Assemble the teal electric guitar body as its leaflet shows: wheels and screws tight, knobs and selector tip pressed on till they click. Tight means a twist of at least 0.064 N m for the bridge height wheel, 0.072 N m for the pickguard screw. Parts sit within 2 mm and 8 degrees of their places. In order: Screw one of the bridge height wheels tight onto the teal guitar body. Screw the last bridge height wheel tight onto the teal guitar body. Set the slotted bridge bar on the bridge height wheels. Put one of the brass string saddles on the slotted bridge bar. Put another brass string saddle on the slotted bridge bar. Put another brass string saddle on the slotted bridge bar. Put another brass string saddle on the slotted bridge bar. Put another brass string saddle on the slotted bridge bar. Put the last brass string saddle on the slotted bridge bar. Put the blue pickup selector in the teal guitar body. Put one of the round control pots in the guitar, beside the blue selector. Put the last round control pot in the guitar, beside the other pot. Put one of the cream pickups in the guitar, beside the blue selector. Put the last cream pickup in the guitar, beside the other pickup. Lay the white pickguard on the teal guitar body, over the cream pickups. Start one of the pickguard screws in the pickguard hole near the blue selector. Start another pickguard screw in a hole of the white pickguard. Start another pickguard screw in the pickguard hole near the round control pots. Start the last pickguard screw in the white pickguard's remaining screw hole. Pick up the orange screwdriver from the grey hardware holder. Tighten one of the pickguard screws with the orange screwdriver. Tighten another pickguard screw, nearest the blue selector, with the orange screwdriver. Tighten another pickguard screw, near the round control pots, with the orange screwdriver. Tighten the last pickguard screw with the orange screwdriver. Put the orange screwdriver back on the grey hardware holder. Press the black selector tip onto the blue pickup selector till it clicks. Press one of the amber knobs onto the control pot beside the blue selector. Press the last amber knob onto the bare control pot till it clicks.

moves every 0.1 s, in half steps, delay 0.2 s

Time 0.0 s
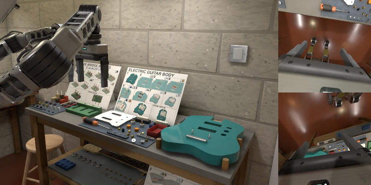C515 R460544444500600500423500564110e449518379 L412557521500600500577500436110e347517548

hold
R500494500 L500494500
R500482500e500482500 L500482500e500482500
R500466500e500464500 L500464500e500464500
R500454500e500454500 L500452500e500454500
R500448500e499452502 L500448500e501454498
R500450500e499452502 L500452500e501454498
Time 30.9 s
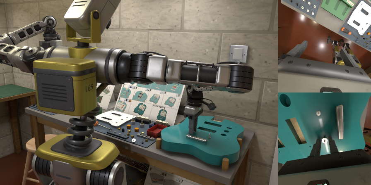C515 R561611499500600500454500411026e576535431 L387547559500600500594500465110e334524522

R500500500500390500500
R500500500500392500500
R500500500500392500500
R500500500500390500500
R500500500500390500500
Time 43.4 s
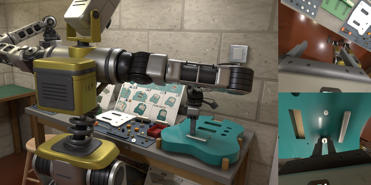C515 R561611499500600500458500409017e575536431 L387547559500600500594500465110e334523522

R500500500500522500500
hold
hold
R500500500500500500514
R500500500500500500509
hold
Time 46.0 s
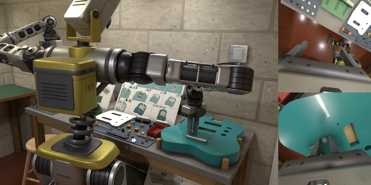C515 R561611499500600500575500567026e575536431 L387547559500600500594500465110e334523522

R500500500500392500500
R502500501500392500500
R502500501500392500500
R500500500500392500500
R498500499498390499500e502496505
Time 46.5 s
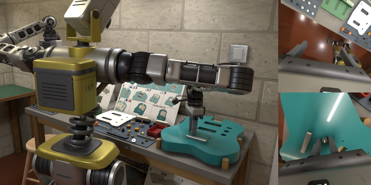C515 R561611499500600500481500598026e575536431 L387547559500600500594500465110e334523522

R500500500498390499500
R501500503500392500500
R500502500499416502500
R500500500500458500500
hold
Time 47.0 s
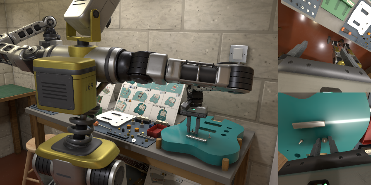C515 R561611499500600500406500535026e575535431 L387547559500600500594500465110e334523522

R500500500500500500500
R501500498500502500474
hold
hold
R500500500
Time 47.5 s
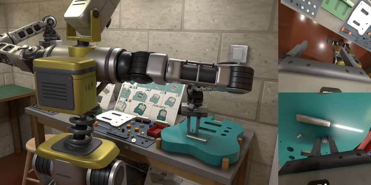C515 R561611499500600500401500517018e575535431 L387547559500600500594500465110e334523522

R500500500500524500500
R500500500500568500500
R500500500500598500500
R500500500500608500500
R500500500500610500500
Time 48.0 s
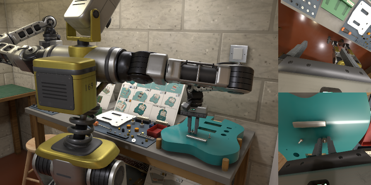C515 R561611499500600500413500549017e575535431 L387547559500600500594500465110e334523522

R500500500500608500500
R500500500502608501500
R500500500502610501500
R500500500500610500500
R500500500500608500500
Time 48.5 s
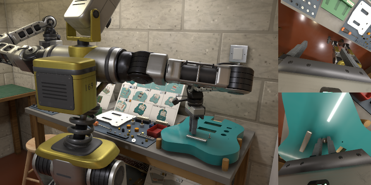C515 R561611499500600500497500600017e575536431 L387547559500600500594500465110e334523522

R500500500500608500500
R500500500500610500500
R500500500500610500500
R500500500500608500500e504494502
R500500500500608500500
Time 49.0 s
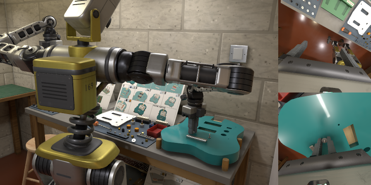C515 R561611499500600500584500554017e575536431 L387547559500600500594500465110e334523522

R500500500500610500500
R500500500500610500500
R500500500500608500500
R500500500500608500500
R500500500500610500500
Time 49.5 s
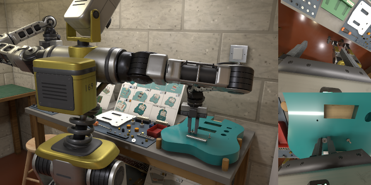C515 R561611499500600500590500456017e575535431 L387547559500600500594500465110e334523522

R500500500500610500500
R500500500500608500500
R500500500500608500500
R500500500500610500500
R500500500500610500500
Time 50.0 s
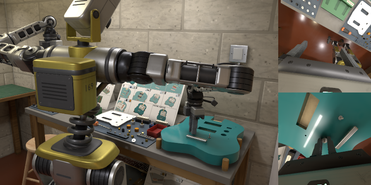C515 R561611499500600500509500400017e575536431 L387547559500600500594500465110e334523522

R500500500500608500500
R500500500500584500500
R500500500500542500500
hold
hold
